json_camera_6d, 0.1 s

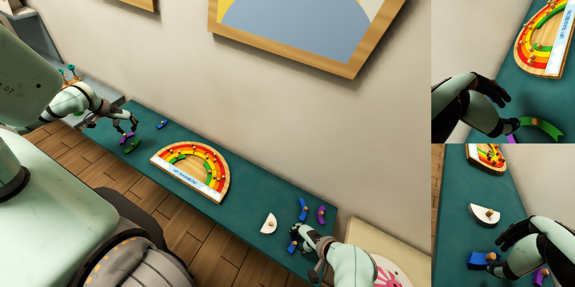R 254 307 638, -8 65 76, -23 -75 62, 27, tips 12 20 105, 20 59 106, 5 58 106. L -342 -53 795, -8 65 76, -88 31 -36, 26, tips 12 -20 104, 20 -58 105, 5 -59 105. Base. Camera 707, 8 -65 -76
{"right": {"position": [0.254, 0.307, 0.638], "rotation": [-0.971, 0.125, -0.204, -0.227, -0.754, 0.617], "gripper": 0.027, "thumb": [0.012, 0.020, 0.105], "index": [0.020, 0.059, 0.106], "middle": [0.005, 0.058, 0.106]}, "left": {"position": [-0.342, -0.053, 0.795], "rotation": [0.469, 0.697, -0.543, -0.879, 0.313, -0.358], "gripper": 0.026, "thumb": [0.012, -0.020, 0.104], "index": [0.020, -0.058, 0.105], "middle": [0.005, -0.059, 0.105]}, "base": [0.000, 0.000, 0.000]}

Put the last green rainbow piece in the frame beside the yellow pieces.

{"right": {"position": [0.254, 0.307, 0.638], "rotation": [-0.971, 0.125, -0.204, -0.227, -0.754, 0.617], "gripper": 0.027, "thumb": [0.012, 0.019, 0.105], "index": [0.020, 0.059, 0.106], "middle": [0.005, 0.058, 0.106]}, "left": {"position": [-0.343, -0.050, 0.797], "rotation": [0.423, 0.712, -0.561, -0.903, 0.276, -0.330], "gripper": 0.027, "thumb": [0.012, -0.020, 0.104], "index": [0.020, -0.058, 0.105], "middle": [0.005, -0.059, 0.105]}, "base": [0.000, 0.000, 0.000]}
